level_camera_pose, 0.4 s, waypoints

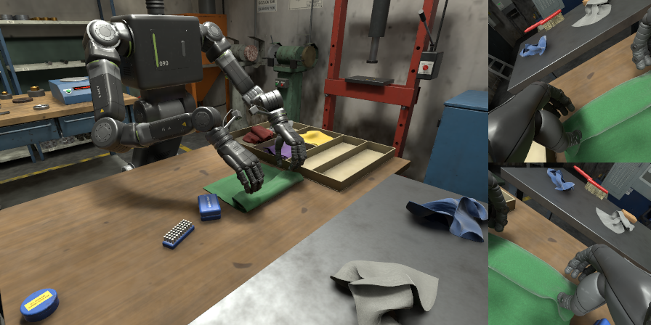R 12 402 728, 16 98 9, 75 -6 -66, 34, tips 15 22 124, 21 71 125, 4 71 125, -13 71 122, -28 74 110. L 132 403 851, -8 98 -16, -68 6 73, 34, tips 15 -22 124, 21 -71 125, 4 -71 125, -13 -72 121, -27 -74 109. Base. Camera 1272, -1 42 91, 100 2 0
R503601432516598509575494434034t500500500i500500500m500500500r500500500l500500500 L533601463492598484432506573034t500500500i500500500m500500500r500500500l500500500 B500500500

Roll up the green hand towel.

R507598428496596527574521436034 L537599459473596503434479572034
